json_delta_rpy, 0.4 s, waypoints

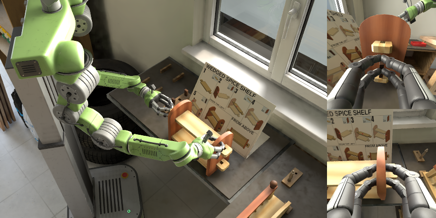R 578 -279 1017, 70 44 -56, 53 -85 -1, 11, tips 18 -14 145, 18 13 145, -18 14 145, -18 -14 145. L 432 17 939, 61 -78 -14, -79 -62 1, 0, tips 18 4 145, 18 -5 145, -18 -7 148, -18 7 148. Base. Camera 245 -1096 2201, 9 67 -74, 98 -17 -3

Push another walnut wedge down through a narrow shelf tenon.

{"right": {"position": {"x": -0.2, "y": 0.2, "z": -0.8}, "rotation": {"roll": 0.2, "pitch": 0.0, "yaw": 0.1}, "grip": 0.00, "thumb": {"thumb_x": -0.2, "thumb_y": 23.0, "thumb_z": -12.1}, "index": {"index_x": 0.0, "index_y": -33.0, "index_z": -19.0}, "middle": {"middle_x": 1.0, "middle_y": -34.1, "middle_z": -20.0}, "ring": {"ring_x": 0.0, "ring_y": 33.9, "ring_z": -20.0}}, "left": {"position": {"x": 3.3, "y": -2.7, "z": -6.1}, "rotation": {"roll": -8.7, "pitch": -6.9, "yaw": -3.8}, "thumb": {"thumb_x": 0.1, "thumb_y": -21.8, "thumb_z": -14.1}, "index": {"index_x": 0.0, "index_y": 33.6, "index_z": -23.4}, "middle": {"middle_x": 0.0, "middle_y": 38.8, "middle_z": -28.0}, "ring": {"ring_x": 0.0, "ring_y": -40.0, "ring_z": -29.0}}, "base": {"forward": 0.1, "left": -0.2, "turn_left": 0.0}}
